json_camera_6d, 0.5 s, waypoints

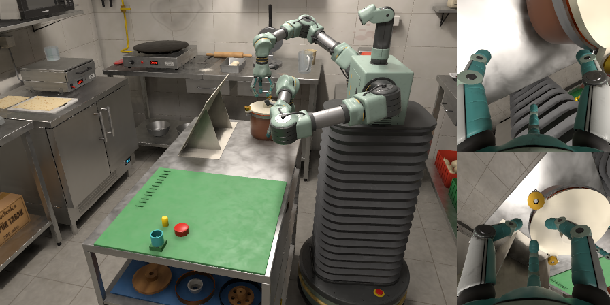R 164 -296 1840, 3 89 46, 6 46 -89, 44, tips 0 -30 146, 26 15 147, -26 15 147. L 249 -109 1668, 5 67 74, 4 -74 67, 142, tips 0 81 147, 71 -41 147, -71 -41 147. Base. Camera 779, -3 -89 -46
{"right": {"position": [0.164, -0.296, 1.840], "rotation": [0.998, -0.055, 0.039, 0.060, 0.458, -0.887], "gripper": 0.044, "thumb": [0.000, -0.030, 0.146], "index": [0.026, 0.015, 0.147], "middle": [-0.026, 0.015, 0.147]}, "left": {"position": [0.249, -0.109, 1.668], "rotation": [-0.998, 0.002, 0.064, 0.042, -0.738, 0.674], "gripper": 0.142, "thumb": [0.000, 0.081, 0.147], "index": [0.071, -0.041, 0.147], "middle": [-0.071, -0.041, 0.147]}, "base": [0.000, 0.000, 0.000]}

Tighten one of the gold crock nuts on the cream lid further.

{"right": {"position": [0.164, -0.296, 1.841], "rotation": [0.998, -0.054, 0.039, 0.060, 0.457, -0.887], "gripper": 0.044, "thumb": [0.000, -0.029, 0.146], "index": [0.026, 0.016, 0.147], "middle": [-0.025, 0.016, 0.146]}, "left": {"position": [0.263, -0.116, 1.677], "rotation": [-1.000, 0.025, 0.014, -0.010, -0.739, 0.673], "gripper": 0.142, "thumb": [0.000, 0.091, 0.143], "index": [0.070, -0.041, 0.147], "middle": [-0.070, -0.041, 0.147]}, "base": [0.000, 0.000, 0.000]}
